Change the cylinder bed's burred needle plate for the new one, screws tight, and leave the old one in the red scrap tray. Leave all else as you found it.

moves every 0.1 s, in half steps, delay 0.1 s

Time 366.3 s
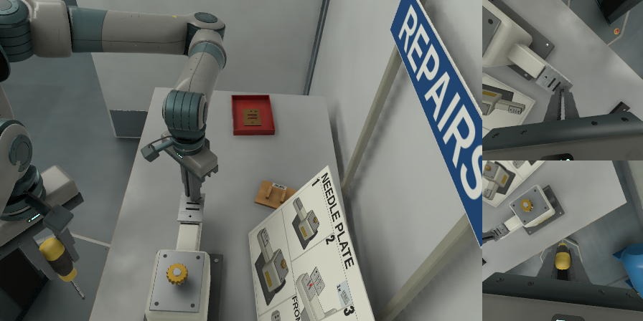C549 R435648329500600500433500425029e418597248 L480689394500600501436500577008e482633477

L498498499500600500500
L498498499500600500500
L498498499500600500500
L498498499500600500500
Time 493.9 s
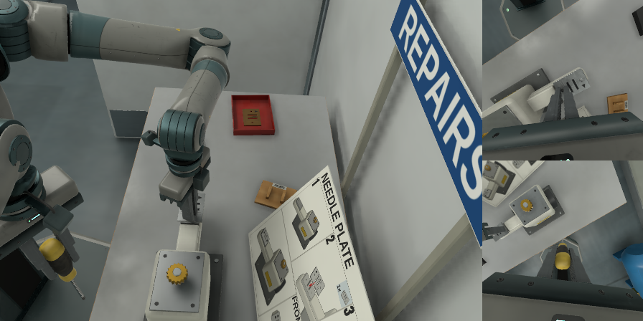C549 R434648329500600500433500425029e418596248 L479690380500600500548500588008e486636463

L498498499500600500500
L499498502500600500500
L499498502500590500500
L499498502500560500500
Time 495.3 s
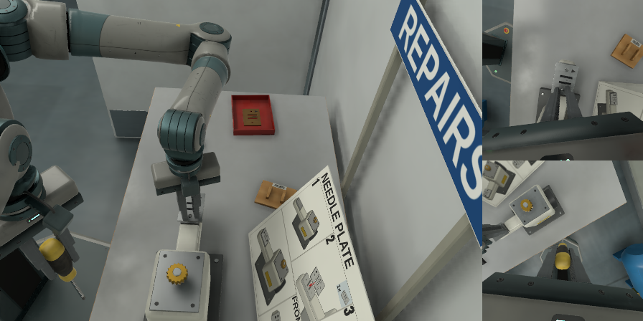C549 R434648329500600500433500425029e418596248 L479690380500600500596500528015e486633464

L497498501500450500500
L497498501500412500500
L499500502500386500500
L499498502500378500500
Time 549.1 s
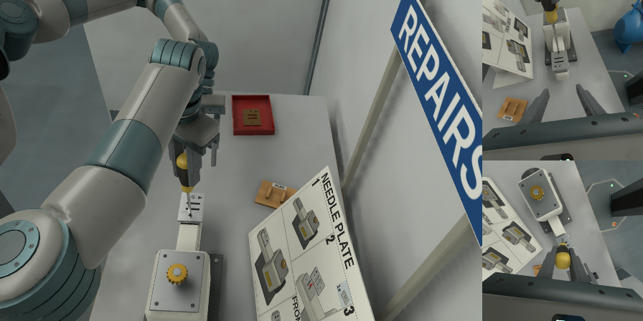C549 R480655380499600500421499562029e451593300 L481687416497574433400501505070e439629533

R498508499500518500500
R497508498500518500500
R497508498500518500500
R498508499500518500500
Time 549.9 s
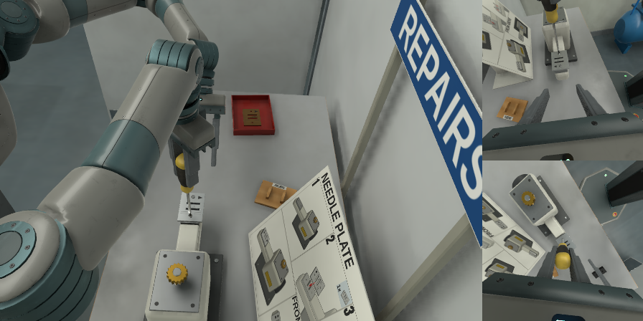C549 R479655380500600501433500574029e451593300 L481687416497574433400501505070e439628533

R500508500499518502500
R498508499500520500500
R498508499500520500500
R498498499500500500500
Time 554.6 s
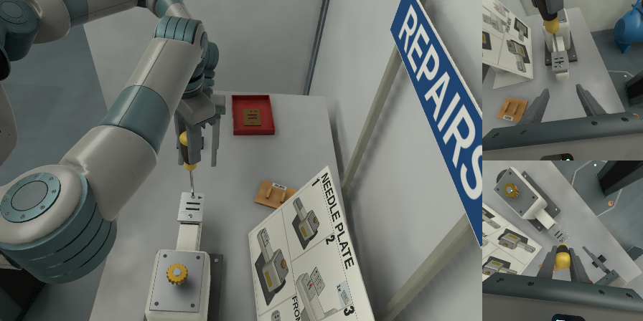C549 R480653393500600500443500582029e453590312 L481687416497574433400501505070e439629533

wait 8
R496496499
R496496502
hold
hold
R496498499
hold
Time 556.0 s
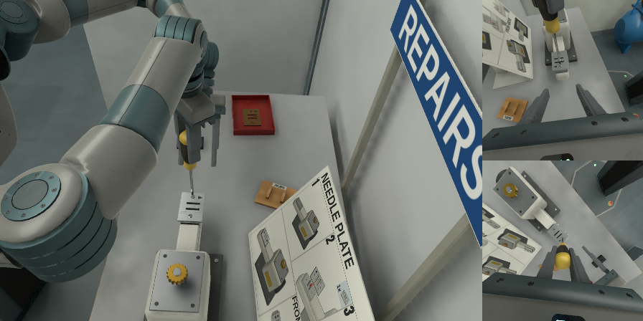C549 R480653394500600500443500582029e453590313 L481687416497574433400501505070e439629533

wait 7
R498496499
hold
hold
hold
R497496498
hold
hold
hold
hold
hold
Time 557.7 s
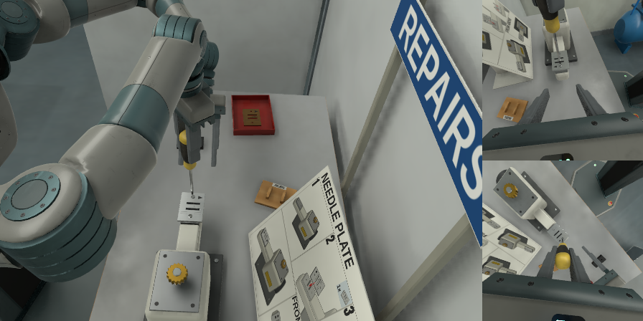C549 R480652393500600500443500582029e453590313 L481687416497574433400501505070e439629533

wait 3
R497498501
R497500501
hold
R497502498
R497502498
R497502498
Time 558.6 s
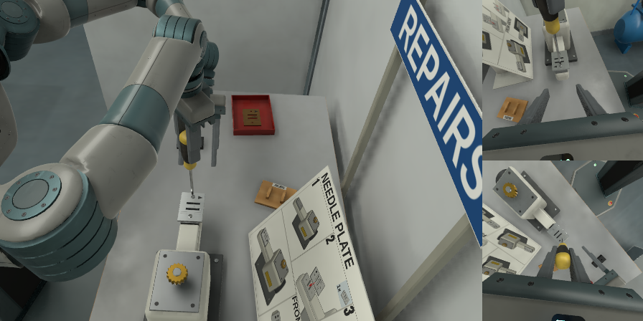C549 R480653394500600500443500582029e453590313 L482687416497574433400501505070e439629533

R498502499
R498502499
R497502498
R497502498
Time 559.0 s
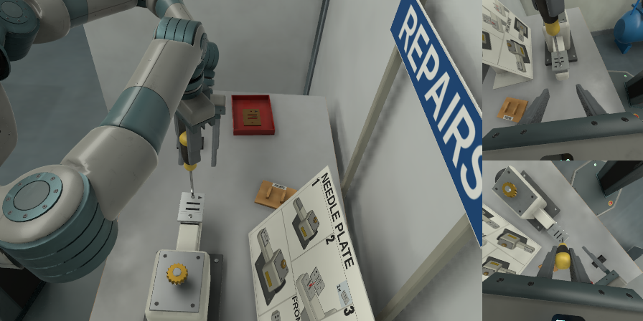C549 R480654394500600500443500582029e453591313 L481687416497574433400501505070e439629533

R497502498
hold
R498502499
hold
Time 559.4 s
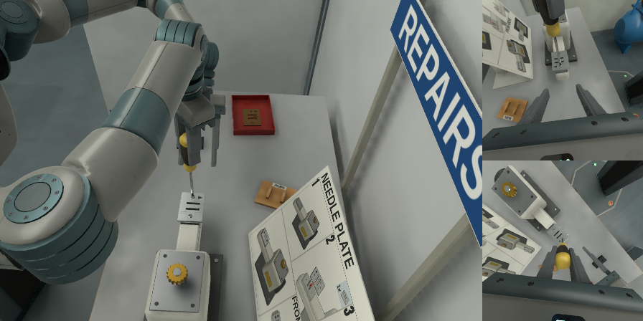C549 R480654394500600500443500582029e453591313 L481687416497574433400501505070e439629533

R496502499
R496502499
hold
hold
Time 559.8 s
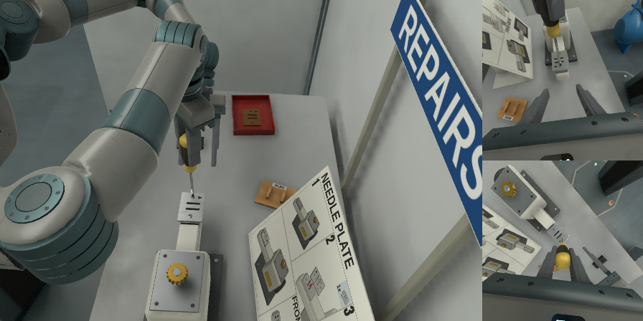C549 R480655394500600500443500582029e453591313 L481687416497574433400501505070e439629533

R496500499500500500500
hold
R498498499
hold
hold
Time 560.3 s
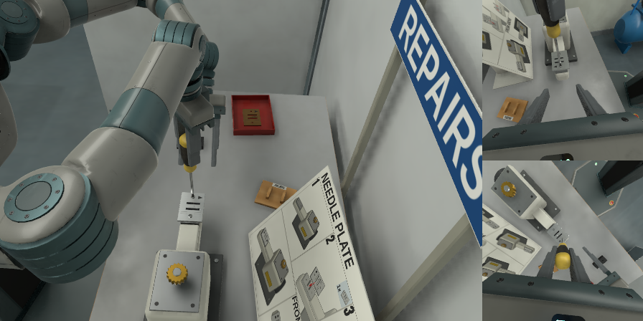C549 R480655394500600500443500582029e453591313 L481687416497574433400501505070e439629533

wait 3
R497500498
hold
hold
R498502499
hold
hold
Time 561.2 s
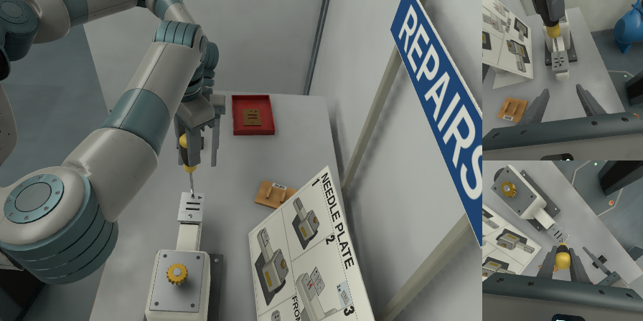C549 R480655394500600500443500582029e453591313 L481687416497574433400501505070e439629533

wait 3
R498500499
hold
R497502498
hold
hold
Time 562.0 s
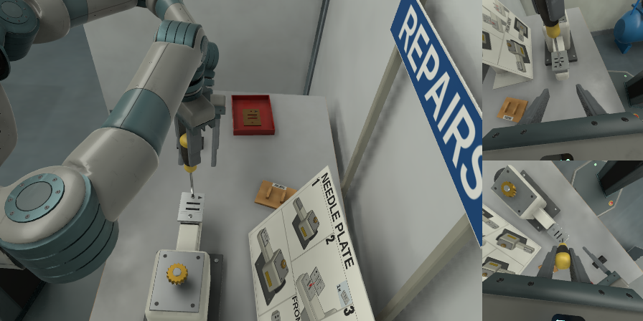C549 R480655394500600500443500582029e453591313 L481687416497574433400501505070e439629533

R497500498
hold
hold
R497502498
R498502499
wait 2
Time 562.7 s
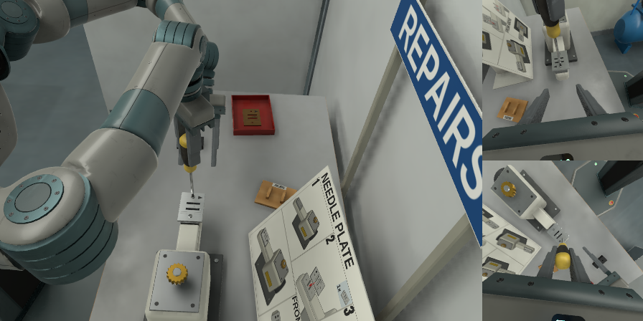C549 R480655394500600500443500582029e453591313 L481687416497574433400501505070e439629533

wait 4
R497500498
hold
hold
R497502501
hold
hold
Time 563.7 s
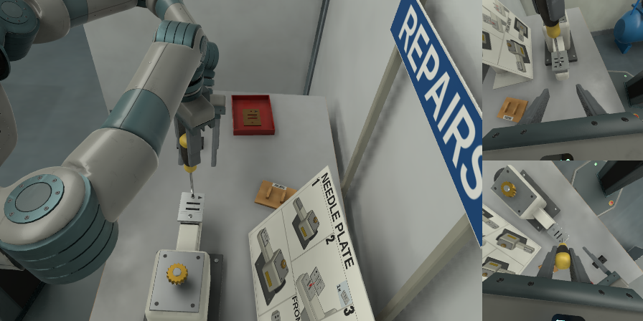C549 R480655394500600500443500582029e453591313 L481687416497574433400501505070e439629533

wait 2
R497500498
hold
R497502498
hold
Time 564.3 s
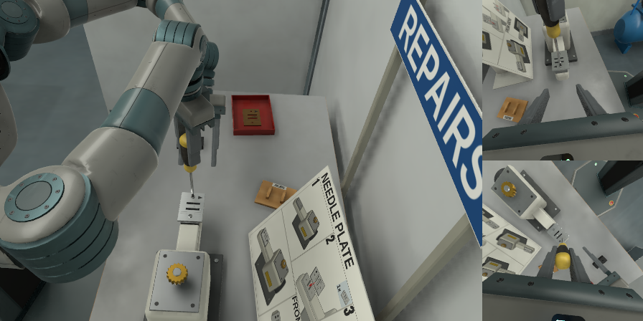C549 R480655394500600500443500582029e453591313 L481687416497574433400501505070e439629533

hold
hold
R498500499
hold
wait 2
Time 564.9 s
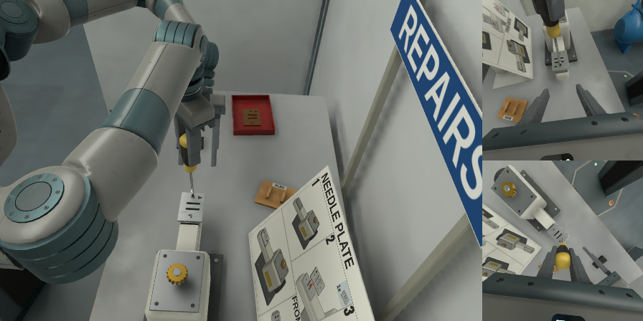C549 R480655394500600500443500582029e453591313 L481687416497574433400501505070e439629533

R497498498
R497496498
R497494498
R495492497501500498500
R495490497
hold
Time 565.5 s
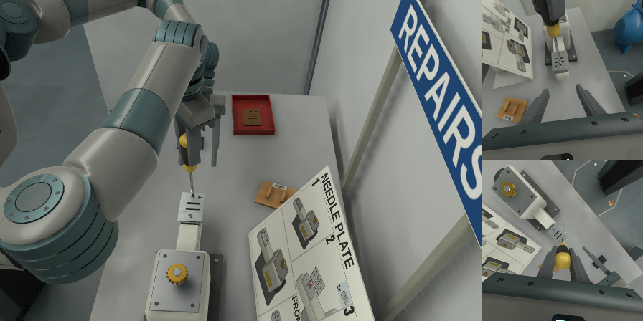C549 R480655394500600500443500582029e453591313 L482687416497574433400501505070e439629533

hold
hold
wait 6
R497496498
R497494498
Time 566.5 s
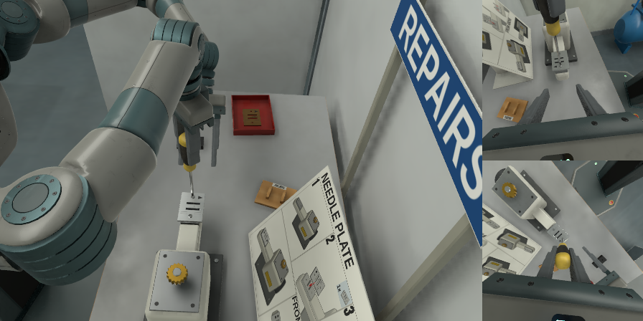C549 R480654393501600500443500582029e453591312 L482687416497574433400501505070e439629533

R497490498
R498490499
R498490499
hold
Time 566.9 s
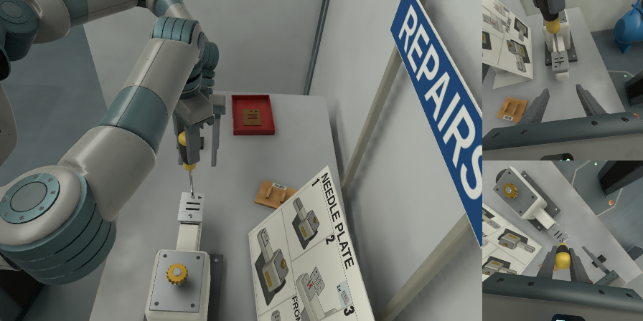C549 R480653393501600500443500582029e453590312 L481687416497574433400501505070e439629533

hold
hold
R497498498500484500500
R498498499500454500500
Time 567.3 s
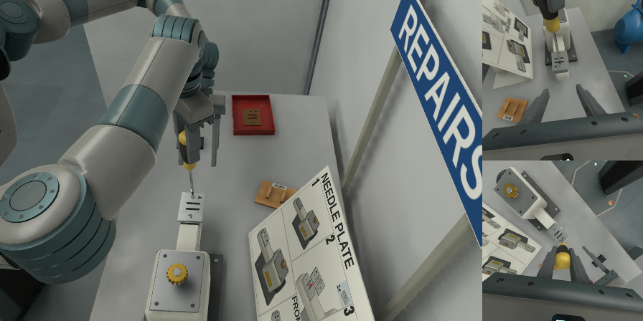C549 R480652393501600500442500582029e453590312 L481687416497574433400501505070e439629533

R498498499500428500500
R498498499500414500500
R493498500499410497500
R494498498499410497500
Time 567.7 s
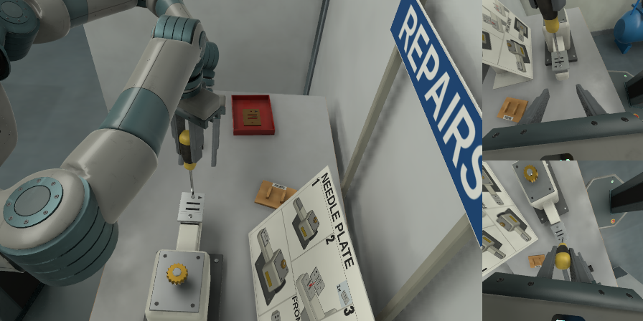C549 R480652393500600501414500552029e453592312 L482687416497574433400501505070e439629533

R497498498500410500500
R497498498500410500500
R497498498500410500500
R498498499500410500500
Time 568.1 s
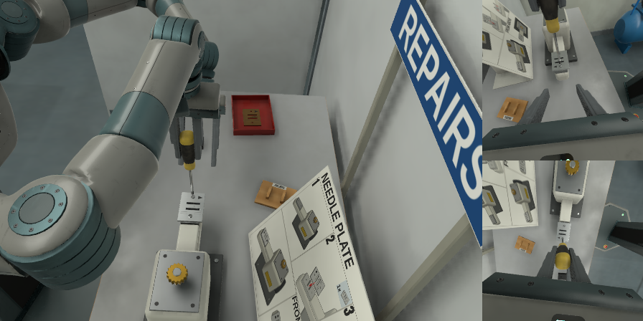C549 R480653393501600501400501500029e454594312 L481687416497574433400501505070e439629533

R496496499498408499500
R496496499498408499500
R497498498500424500500
R496498499500454500500
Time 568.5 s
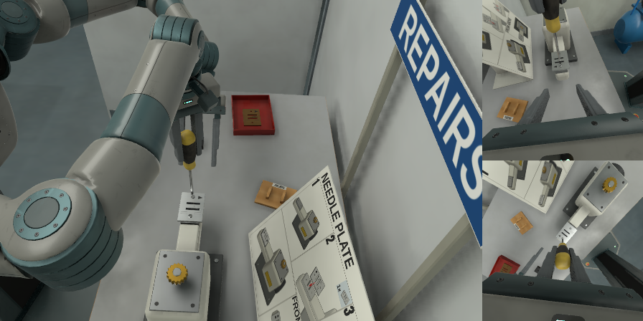C549 R480652393501600501414501449029e454596312 L482687416497574433400501505070e439629533

hold
hold
hold
hold
hold
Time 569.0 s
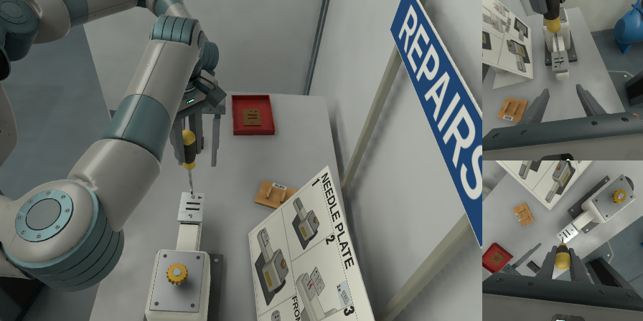C549 R480652393500600501422501437029e454596312 L482687416497574433400501505070e439629533

R498500499
R498502499
R498504499
R497504498
R497504498
R497504498
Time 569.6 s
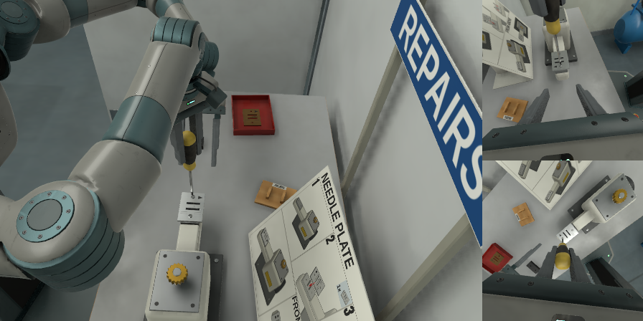C549 R480653394500600501422501437029e454597312 L482687416497574433400501505070e439629533

R497504498
R498504499
R498504499
R498504499
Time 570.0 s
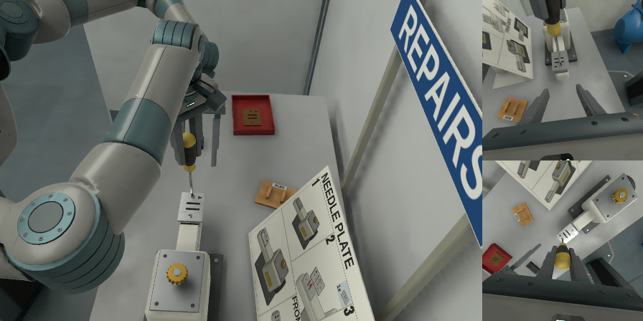C549 R480654393501600501422501437029e454597312 L481687416497574433400501505070e439629533

hold
hold
R496502499
hold
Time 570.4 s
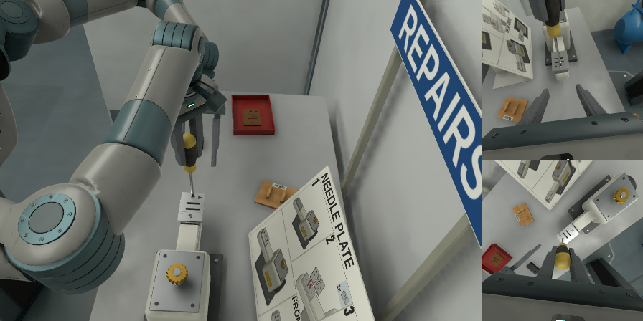C549 R480655393501600501422501437029e454598312 L481687416497574433400501505070e439629533

hold
R499498497
hold
hold
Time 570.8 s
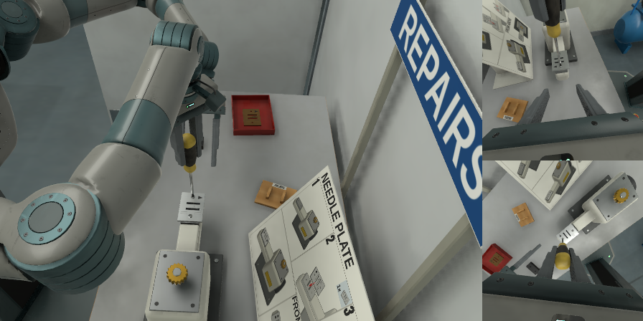C549 R480655393501600501422501437029e454598312 L481687416497574433400501505070e439629533

hold
hold
hold
hold
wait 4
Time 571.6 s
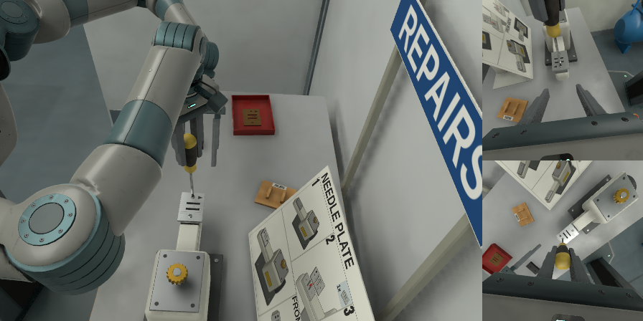C549 R480655393500600501422501437029e454598312 L481687416497574433400501505070e439629533

R496500499
hold
hold
R497502498500504500500
R497502498500510500500
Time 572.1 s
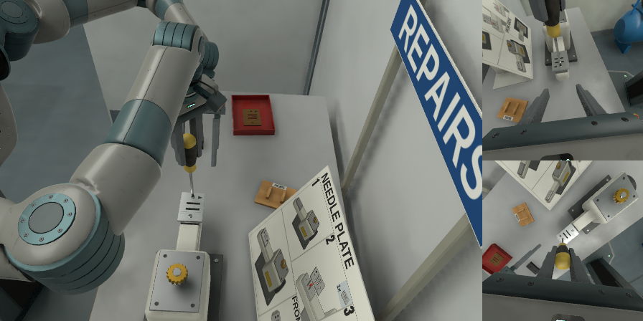C549 R480655393501600501422501437029e454598312 L481687416497574433400501505070e439629533

R498502496502516501500
R498502496502520501500
R497502498500520500500
R500502500499520502500
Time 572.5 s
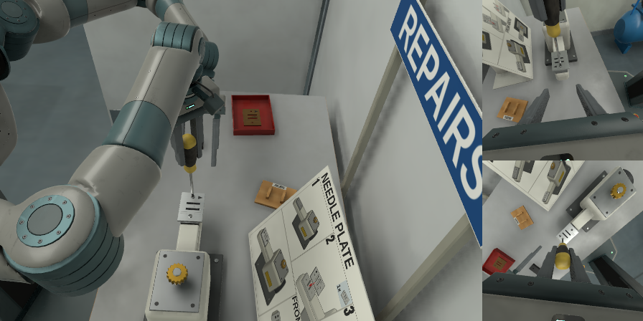C549 R480655393501600502417501445029e454598312 L481687416497574433400501505070e439629533

R500502500499520502500
R497502498500522500500
R498502499500522500500
R495502497501522498500
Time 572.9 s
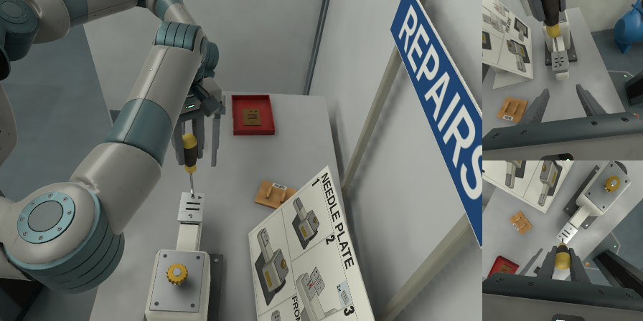C549 R480655393500600501411501455029e454597312 L481687416497574433400501505070e439629533

R497502498500520500500
R497502498500520500500
R497502498500520500500
R497502498500522500500
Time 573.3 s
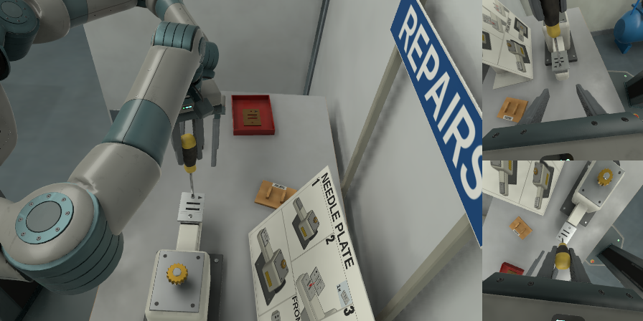C549 R480655393501600501406501466029e454597312 L481687416497574433400501505070e439629533

R498502499500522500500
R498502499500522500500
R498502499500518500500
R498502499500514500500
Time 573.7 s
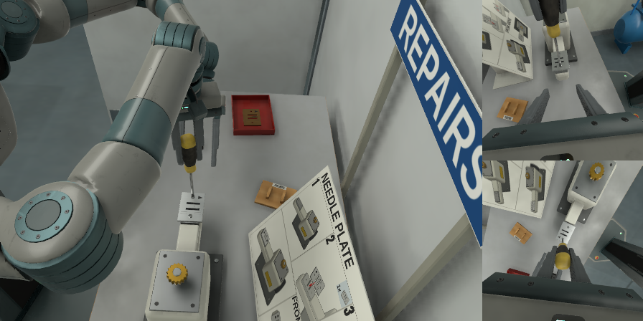C549 R480655393500600501402501478029e454597312 L481687416497574433400501505070e439629533

R498502499500510500500
R498498499500500500500
hold
hold
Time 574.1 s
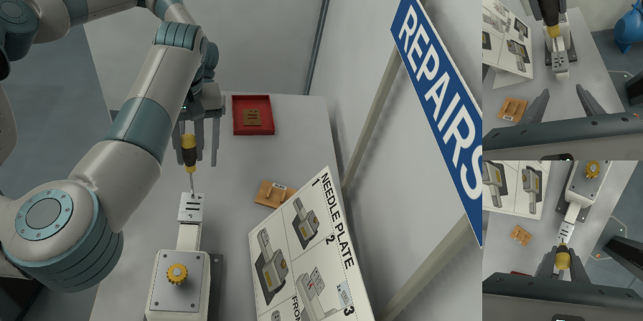C549 R480655393500600501402500482029e454596312 L481687416497574433400501505070e439629533

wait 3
R497500498
hold
R497502498
R498504499
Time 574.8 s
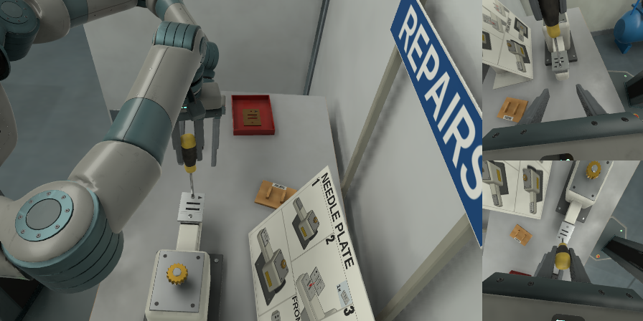C549 R480655393500600501402501481029e454597312 L481687416497574433400501505070e439629533

hold
hold
R497502498
hold
hold
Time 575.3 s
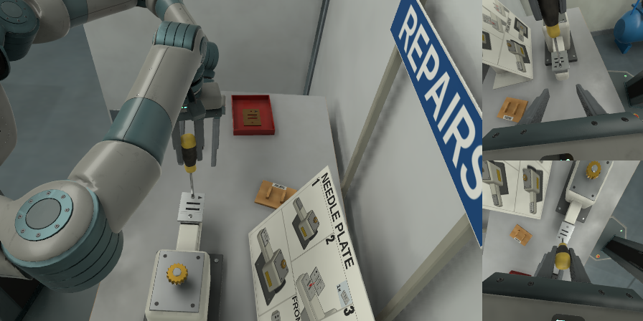C549 R480655393500600501402500481029e454597312 L481687416497574433400501505070e439629533

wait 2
R498504499
hold
R498506499
hold
R497508498
R498508499500514500500
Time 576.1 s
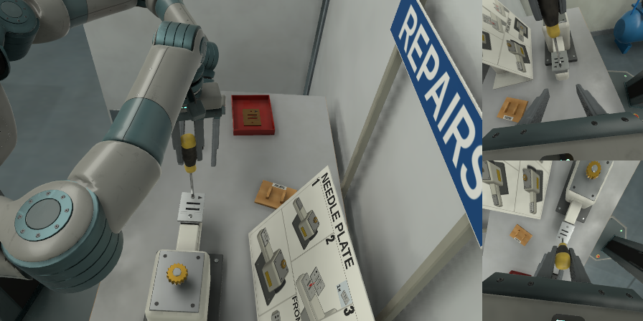C549 R480655393500600501402500481029e454597312 L481687416497574433400501505070e439629533

R498508499500528500500
R498508499500540500500
R498508499500544500500
R498508499500546500500
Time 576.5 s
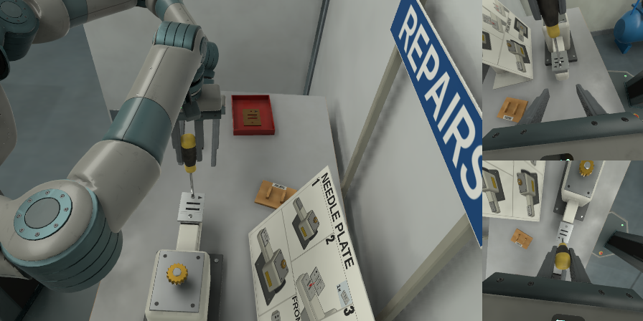C549 R480655393500600501400500494029e454596312 L481687416497574433400501505070e439629533

R498508499500548500500
R495508497501548498500
R495508497501546498500
R498508499500538500500
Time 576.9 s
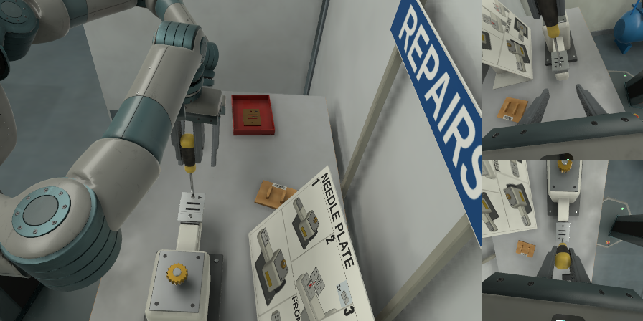C549 R480655393500600501402500520029e454595312 L481687416497574433400501505070e439629533

R498508499500530500500
R498506499500522500500
R498508499500520500500
R498508499500518500500
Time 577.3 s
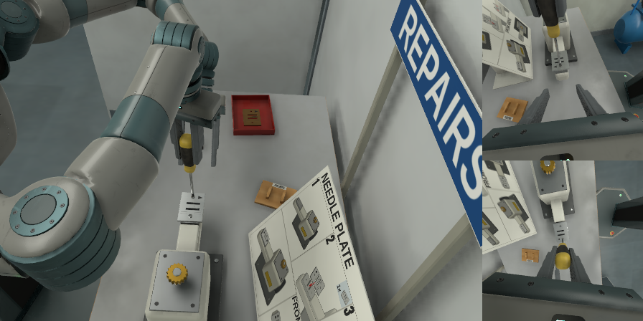C549 R480655393501600501407501537029e454595312 L481687416497574433400501505070e439629533

R498508499500518500500
R498506499500518500500
R498508499500518500500
R498508499500518500500
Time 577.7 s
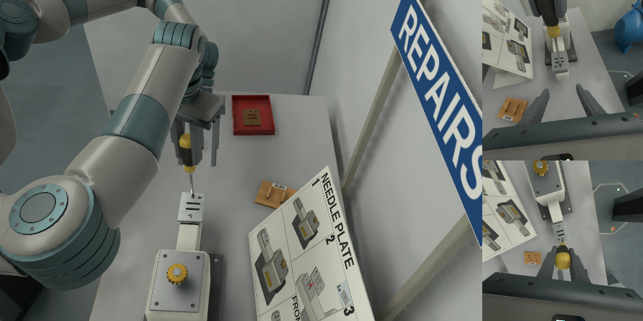C549 R480655393501600501411501546029e454594312 L481687416497574433400501505070e439629533

R498508499500518500500
R498508499500518500500
R498508499500520500500
R498508499500520500500
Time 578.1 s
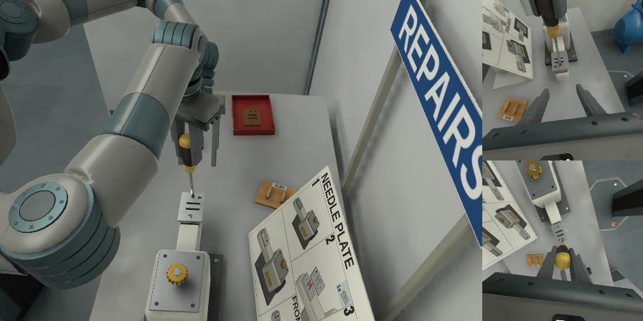C549 R480655394501600500415501553029e454594312 L481687416497574433400501505070e439629533

R498508499500518500500
R498508499500518500500
R498508499500518500500
R495508497501520498500
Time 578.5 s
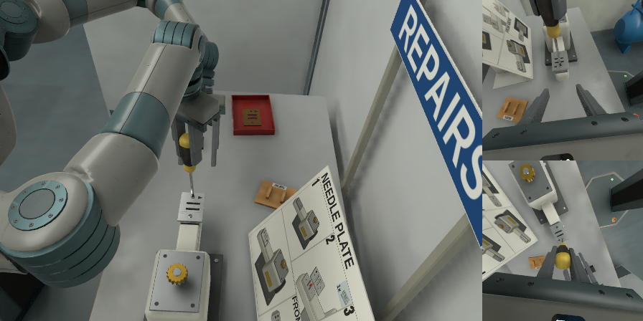C549 R480655394501600500421501561029e454594313 L481687416497574433400501505070e439629533

R495508497501520498500
R498498499500500500500
hold
hold
